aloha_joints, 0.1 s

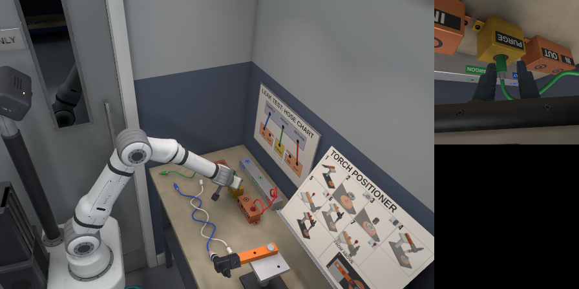R joints -5 28 104 61 30 -89, 676 157 926, 44 48 -76, -72 70 3, 26. Torso joints 407. Camera 261 -825 1975, 25 74 -62, 95 -30 4
[-0.095, 0.482, 1.816, 1.057, 0.527, -1.551, 0.24, 0.407]

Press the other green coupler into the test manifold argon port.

[-0.124, 0.426, 1.853, 0.907, 0.561, -1.279, 0.24, 0.407]
